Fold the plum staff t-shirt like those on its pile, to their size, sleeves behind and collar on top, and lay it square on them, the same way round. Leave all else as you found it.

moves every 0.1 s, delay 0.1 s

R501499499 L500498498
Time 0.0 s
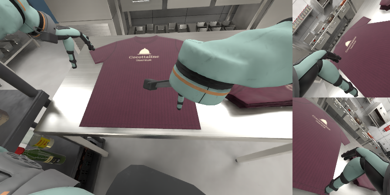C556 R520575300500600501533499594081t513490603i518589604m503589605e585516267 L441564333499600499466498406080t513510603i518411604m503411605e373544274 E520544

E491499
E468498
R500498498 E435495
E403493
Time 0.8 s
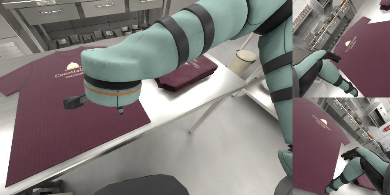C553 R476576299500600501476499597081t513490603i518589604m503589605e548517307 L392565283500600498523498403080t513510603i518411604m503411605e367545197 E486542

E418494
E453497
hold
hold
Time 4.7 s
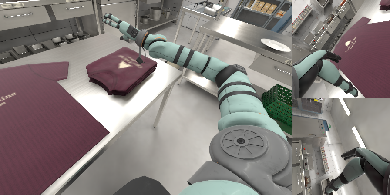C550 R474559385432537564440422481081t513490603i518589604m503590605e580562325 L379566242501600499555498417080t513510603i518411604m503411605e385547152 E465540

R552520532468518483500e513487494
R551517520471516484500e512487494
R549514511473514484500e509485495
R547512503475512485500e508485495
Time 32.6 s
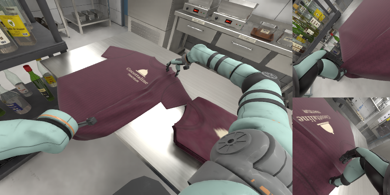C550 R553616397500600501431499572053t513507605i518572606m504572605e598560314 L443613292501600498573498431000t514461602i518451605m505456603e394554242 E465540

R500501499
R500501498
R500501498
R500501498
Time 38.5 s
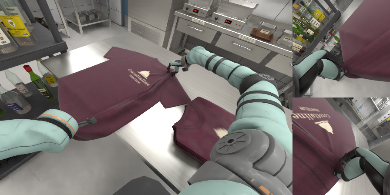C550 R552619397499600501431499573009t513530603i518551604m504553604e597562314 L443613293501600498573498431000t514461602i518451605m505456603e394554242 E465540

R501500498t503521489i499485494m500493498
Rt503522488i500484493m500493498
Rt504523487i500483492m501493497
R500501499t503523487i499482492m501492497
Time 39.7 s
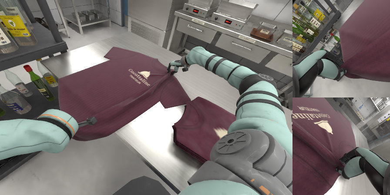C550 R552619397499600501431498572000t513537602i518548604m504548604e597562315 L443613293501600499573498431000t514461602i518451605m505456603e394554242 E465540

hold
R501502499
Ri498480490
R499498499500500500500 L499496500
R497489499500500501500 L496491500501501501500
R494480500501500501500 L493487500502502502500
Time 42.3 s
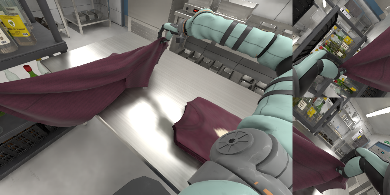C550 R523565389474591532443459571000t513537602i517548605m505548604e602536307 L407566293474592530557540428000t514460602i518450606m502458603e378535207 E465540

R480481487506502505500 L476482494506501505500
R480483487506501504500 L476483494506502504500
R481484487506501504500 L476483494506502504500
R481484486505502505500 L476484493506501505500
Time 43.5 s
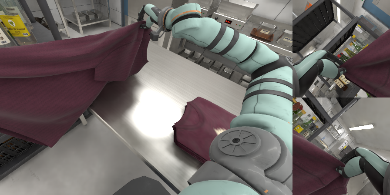C550 R499547374462575554457433561000t513537602i517548605m505548604e596547316 L375548288463576553542565437000t514460602i518450606m502458603e379534177 E465540

R487493490504501503500 L483493494504501502500
R490494492503501502500 L487495496503501502500
L494497497
R500498498
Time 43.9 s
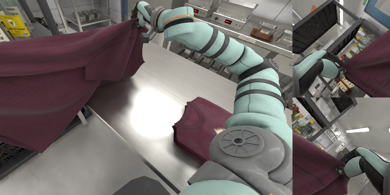C550 R493544370460570559461429558000t513537602i517548605m505548604e591551320 L368545286461572557539570440000t514460602i518450606m502458603e380533172 E465540

hold
L501498499
hold
hold
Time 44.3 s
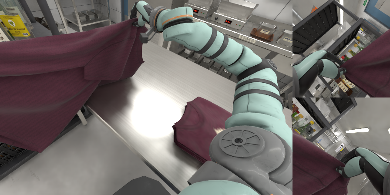C550 R493544370460570559461429558000t513537602i517548605m505548604e590551320 L367545286461572558539570440000t514460602i518450606m502458603e380533171 E465540

R502498499 L501499500
R502497498
Re500497500 L501498499
R501498499
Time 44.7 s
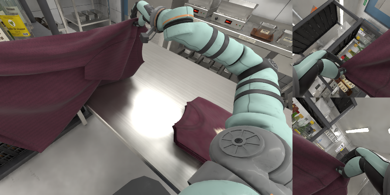C550 R493544370460570559461429558000t513537602i517548605m505548604e591551320 L368545286461572558539570440000t514460602i518450606m502458603e380533172 E465540

hold
hold
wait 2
E512500
E538502
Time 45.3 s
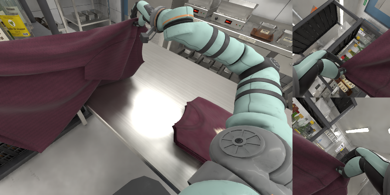C550 R493544370460570559461429558000t513537602i517548605m505548604e591550320 L368545286461572558539570440000t514460602i518450606m502458603e380533172 E465540

E571504
E597506
E607506
E596505
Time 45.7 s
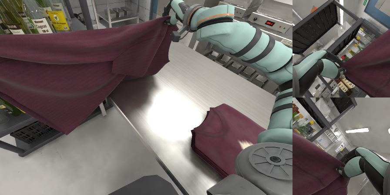C552 R528543367476570567476429566000t513537602i517548605m505548604e611549294 L386544316476572565523570432000t514460602i518450606m502458603e370532202 E479541

E568504
hold
hold
hold
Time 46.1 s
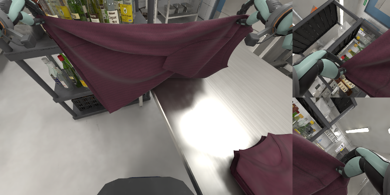C554 R573542349499570571499429570000t513537602i517548605m505548604e627548253 L422543349499572570499570428000t514460602i518450606m502458603e370531246 E499542

hold
hold
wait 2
E508500
E528502
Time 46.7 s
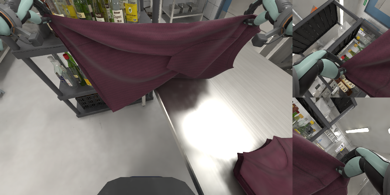C554 R576542348500570571501429570000t513537602i517548605m505548604e628548251 L425543350500572570498570428000t514460602i518450606m502458603e370531249 E500542

E557506
E589509
E617512
E638514
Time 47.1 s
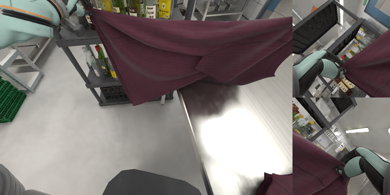C555 R605542324519570569519429568000t513537602i517548605m505548604e630548217 L459543365518572567479570431000t514460602i518450606m502458603e380531281 E515544

E650515
E653515
E645514
E628513
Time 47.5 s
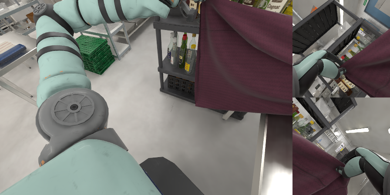C554 R642542241557570543556429542000t513537602i517548605m505548604e598548140 L551543361555572543442570458000t514460602i518450606m502458603e438531342 E553547

E603510
E572507
hold
hold
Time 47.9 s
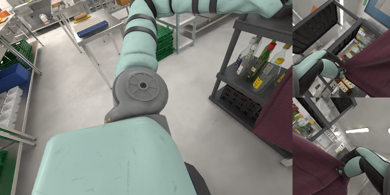C551 R634543178570570515569429514000t513537602i517548605m505548604e551549106 L604544326568572515430570487000t514460602i518450606m502458603e493532357 E578550

hold
hold
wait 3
E495500
E477498
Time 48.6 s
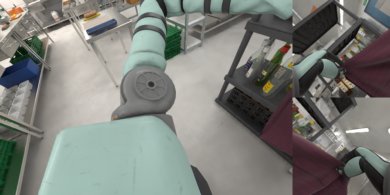C551 R632543173570570512569429512000t513537602i517548605m505548604e546549105 L607544322569572512429570489000t514460602i518450606m502458603e497532358 E580550

E449494
E416490
E387487
E365484
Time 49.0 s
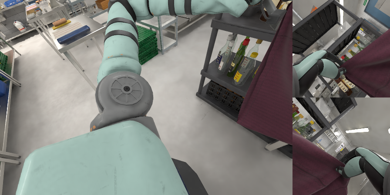C552 R642542208565570529564429529000t513537602i517548605m505548604e575549120 L580544346563572529434570472000t514460602i518450606m502458603e466531353 E566548

E355483
E358483
E371485
E395488
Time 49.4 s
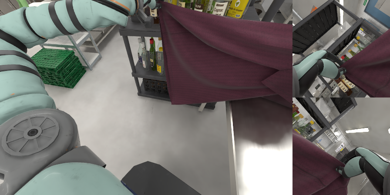C554 R626542294536570562535429561000t513537602i517548605m505548604e623548184 L496543371535572561463570439000t514460602i518450606m502458603e398531309 E530544

E428492
hold
hold
hold
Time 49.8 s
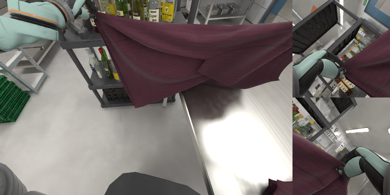C554 R600542329515570570516429568000t513537602i517548605m505548604e630548223 L452543363515572568483570430000t514460602i518450606m502458603e378531275 E513542

hold
hold
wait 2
R494498500 L493498500
R487498502499500500500 L486498501
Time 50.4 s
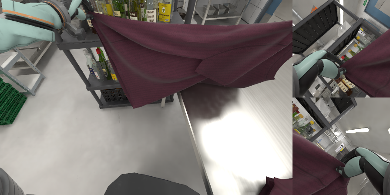C554 R598542330515570570515429569000t513537602i517548605m505548604e630548224 L451543362514572568483570430000t514460602i518450606m502458603e377531274 E512542

R482497503 L482498502499500500500
R479497504 L480497503
R478497504499500500500 L478497503499500500500
R477497505 L477498504
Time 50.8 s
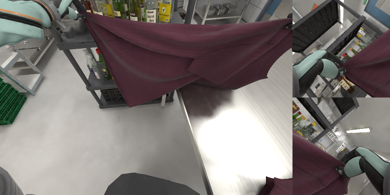C554 R590542332515571569515430570000t513537602i517548605m505548604e629551232 L443543364514572567483569430000t514460602i518450606m502458603e375530269 E512542

R476498506499500500500 L475498504499499500500
R474498506 L473498505498499500500
R472497505499500500500 L471497506
R471497506 L471497506499500500500
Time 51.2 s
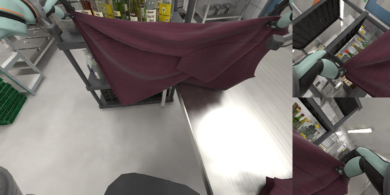C554 R579541335515572567515431571000t513537602i517548605m505548604e624554244 L432543366514574566484567428000t514460602i518450606m502458603e373528263 E512542

R471497506499500501500 L472498506499500500500
R472497506499500501500 L473498507499500501500
R473497506499499500500e481498525 L474498506499500501500
R474497505499499500500e482497522 L475497504499500500500
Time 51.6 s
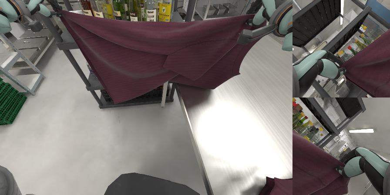C554 R566541339514574566516433572000t513537602i517548605m505548604e617555257 L419543370514575564483566427000t514460602i518450606m502458603e373526259 E512542

R475497504499500500500e481498521 L475497504499499500500
R477497504499500501500 L476497504499499500500
R479497504 L479496504499500500500
R481498504499500500500 L482496504
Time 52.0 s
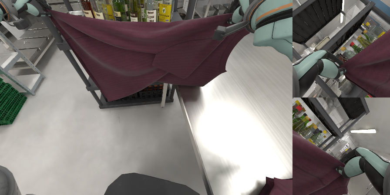C554 R555541342514575564516434574000t513537602i517548605m505548604e609554266 L408543373514576563484564425000t514460602i518450606m502458603e372526258 E512542

R484498503 L484496504499500501500
R487498502 L486497502
R493498500 L492498500
hold
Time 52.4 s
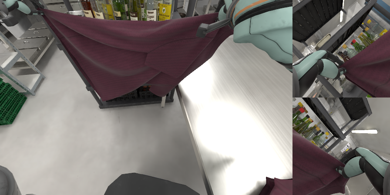C554 R549541343514576564516435574000t513537602i517548605m505548604e602554272 L401543374513577562483563424000t514460602i518450606m502458603e372526258 E512542

hold
hold
hold
hold
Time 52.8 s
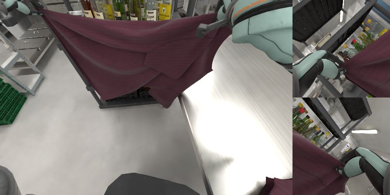C554 R548541343514576564516435574000t513537602i517548605m505548604e601554272 L401543375513577562483563424000t514460602i518450606m502458603e372526258 E512542

L501498498
hold
L502497498
hold
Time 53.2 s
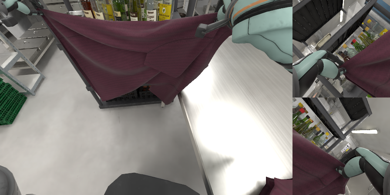C554 R548541343514576564516435574000t513537602i517548605m505548604e602554272 L401543374513577562483563424000t514460602i518450606m502458603e372526258 E512542

hold
hold
hold
B498504496
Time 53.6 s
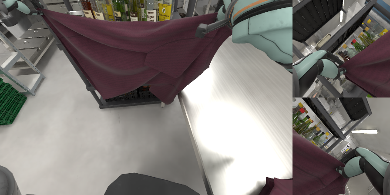C554 R548541343514576564516435574000t513537602i517548605m505548604e602554272 L401542374513577562483563424000t514460602i518450606m502458603e372526258 E512542

B494513487
R498497497500500500500 B490523478
R495496497 B487533469
B484541461
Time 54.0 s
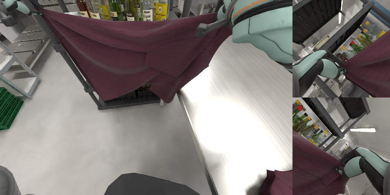C554 R548541343514576564516435574000t513537602i517548605m505548604e601554274 L401542374513577562483563424000t514460602i518450606m502458603e372526256 E512542

B481548455
B479554449
R500499499 B478558445
B477560443
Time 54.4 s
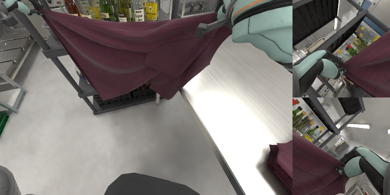C554 R548541343514576564516435574000t513537602i517548605m505548604e603554276 L401542374513577562483563424000t514460602i518450606m502458603e374526256 E512542

B476562442
B477560443
B478557446
B480553450
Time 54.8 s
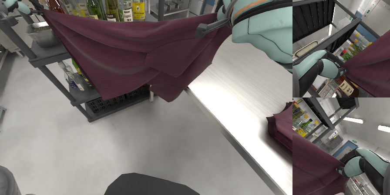C554 R548540344514576564515435574000t513537602i517548605m505548605e604554276 L401543375513577562483563424000t514460602i518450606m502458603e375526257 E512542

B482546456
B485538464
B488530472
B491520481
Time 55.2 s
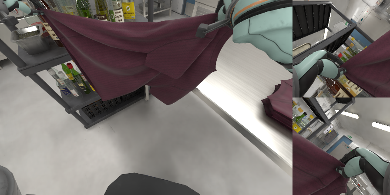C554 R549541344514576564515435574000t513537602i517548605m505548605e604555274 L402543375513577562483563424000t514460602i518449606m502458603e375526258 E512542

B495510490
B499505494
B500509488
B499518477
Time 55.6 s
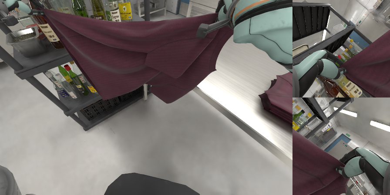C554 R549541344514576564516435574000t513537602i517548605m505548605e602555273 L402542375513577562483563425000t514460602i518449606m502458603e372526258 E512542

B499528466
B499536455
B499543445
B499550438
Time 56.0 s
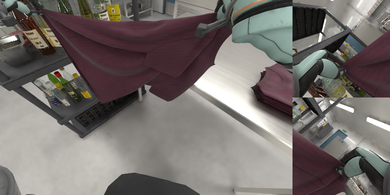C554 R548540343514576564516435574000t513537602i517548605m505548605e602554275 L401542374513577562483563424000t514459602i518449606m502458603e373526255 E512542

B500555432
B500558427
B500560425
B500560425
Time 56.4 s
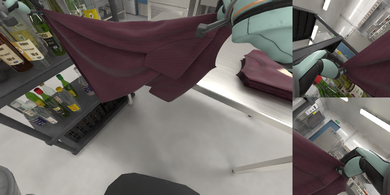C554 R548541344514576564516435574000t513537602i517548605m505548605e602554276 L401543375513577562483563424000t514459602i518449606m502458603e374526254 E512542

B500559426
B499557429
B499552435
B499547442
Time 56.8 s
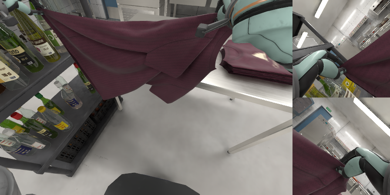C554 R549541344514576564515435574000t513537602i517548605m505548605e603554275 L402543375513577562483563424000t514459602i518449606m502458603e374526255 E512542

B499540450
B499532459
B499523470
B500514482
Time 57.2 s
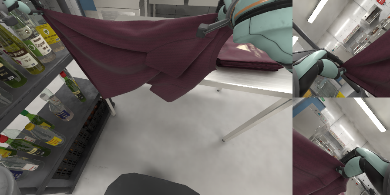C554 R549541343514576564515435574000t513537602i517548605m505548605e603554273 L402543374513577562483563424000t514459602i518449606m502458603e374526256 E512542

hold
hold
hold
hold
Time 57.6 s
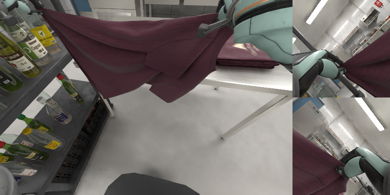C554 R549541343514576564516435574000t513537602i517548605m505548605e602554272 L402542374513577562483563424000t514459602i518449606m502458603e372526258 E512542

hold
hold
hold
hold
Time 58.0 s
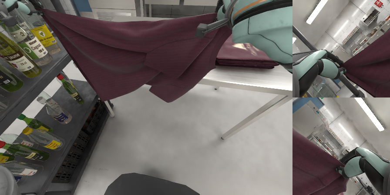C554 R548541343514576564515435574000t513537602i517548605m505548605e602554272 L401543374513577562483563424000t514459602i518449606m502458603e373526258 E512542

hold
hold
hold
hold
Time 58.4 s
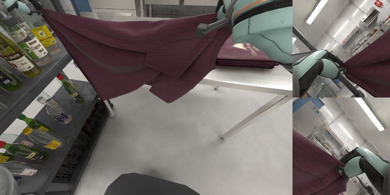C554 R548541343514576564516435574000t513537602i517548605m505548605e601554272 L401542374513577562483563424000t514459602i518449606m502458603e372526258 E512542

hold
hold
hold
hold
hold
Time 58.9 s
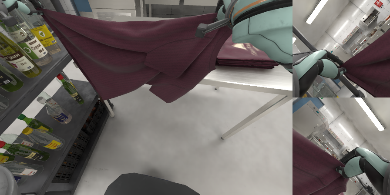C554 R548541343514576564516435574000t513537602i517548605m505548605e601554272 L401542374513577562483563424000t514459602i518449606m502458603e372526258 E512542

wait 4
R500503493498500500500 L500502494498500500500
R499508488497500501500 L499507489497500501500
R498510485496500502500 L498510486496500501500
R497511484494500501500 L497510484494500501500
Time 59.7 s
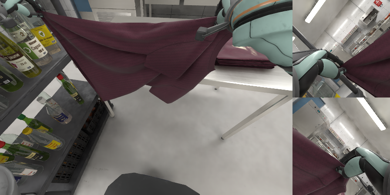C554 R548543341513577562516437576000t513537602i517548605m505548605e602555272 L401545372513579560483561423000t514459602i518449606m502458603e372525256 E512542

R497513482493501501500 L497512482493501502500
R497515480493501502500 L497514482493501502500
R496516480493500502500 L498516481493500501500
R496516480493500502500 L498515480493500501500
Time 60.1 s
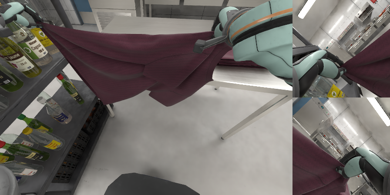C554 R546550334512583554518444581000t513537602i517548605m505548605e602558272 L399551365511585552481553418000t514459602i518449606m502458603e372523251 E512542

R497515480493500501500 L497515481493500502500
R496513480493500501500 L496514482493501502500
R496513481493501502500 L496512483493501501500
R497512483494501502500 L497511484494500501500
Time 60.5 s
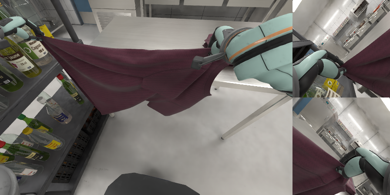C554 R544557325510588546518453587000t513537602i517548605m505548605e602559271 L397559357509590543480544413000t514459602i518449606m502458603e372521246 E512542

R498510485495500501500 L498510486495500502500
R498508487495500501500 L498508489496500501500
R499504492 L499503493
R500500497 L500499497499500500500
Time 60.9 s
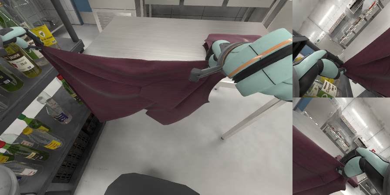C554 R543563319508592538520461590000t513537602i517548605m505548605e604558271 L395565351508593536479537409000t514459602i518449606m502458603e372519243 E512542

hold
hold
hold
B502500500
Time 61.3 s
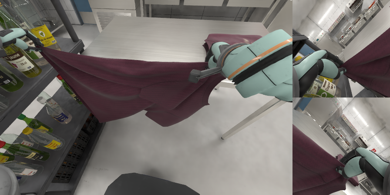C554 R542563318508592538520462590000t513537602i517548605m505548605e604557271 L395565350508593535480536409000t514459602i518449606m502458603e372519242 E512542

B507500500
B513500500
B520500500
B528500500
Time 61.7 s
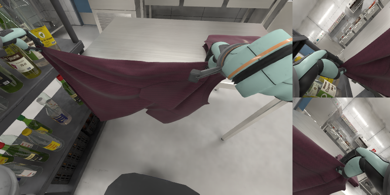C554 R543563319508592538520461590000t513537602i517548605m505548605e604558272 L395565351508593536479536409000t514459602i518449606m502458603e372520244 E512542

B534500499
B540499499
B546499500
B551500500
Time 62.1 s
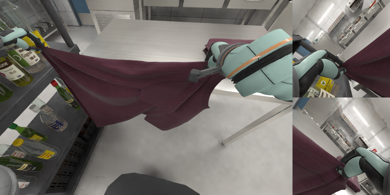C554 R543563319508592538520462590000t513537602i517548605m505548605e604558271 L395565351508593535479536409000t514459602i518449606m502458603e372520243 E512542

B555500499
B559499499
B562499499
B564500499
